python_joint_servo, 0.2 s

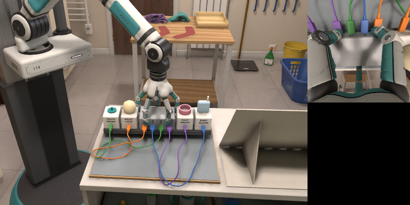R joints -20 42 89 0 49 -150, 623 205 944, -1 0 -100, -98 18 1, 101, tips 0 -70 146, 62 -29 148, 45 59 147, -17 26 148, -70 -19 147. Torso joints 732. Base. Camera 1299 -414 1560, -64 56 -53, 67 75 0
arm.servo_j([-0.347, 0.737, 1.550, 0.003, 0.861, -2.615])
arm.gripper.move(0.101)
arm.move_thumb(0.000, -0.070, 0.146)
arm.move_index(0.062, -0.029, 0.148)
arm.move_middle(0.045, 0.059, 0.147)
arm.move_ring(-0.017, 0.026, 0.148)
arm.move_little(-0.070, -0.019, 0.147)
torso.move(0.732)
base.move(0.000, 0.000, 0.000)

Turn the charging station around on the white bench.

arm.servo_j([-0.352, 0.729, 1.558, -0.013, 0.853, -2.599])
arm.gripper.move(0.086)
arm.move_thumb(0.000, -0.032, 0.141)
arm.move_index(0.018, -0.006, 0.139)
arm.move_middle(0.009, 0.013, 0.136)
arm.move_ring(0.010, -0.013, 0.112)
arm.move_little(-0.016, -0.005, 0.136)
torso.move(0.733)
